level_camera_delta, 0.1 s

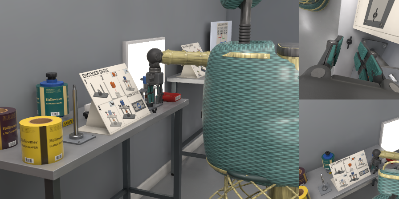R 26 447 2109, 0 100 0, -85 0 52, 40. Camera 519, 0 21 98, 100 0 0

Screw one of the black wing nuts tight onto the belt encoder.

R500501500500500500484
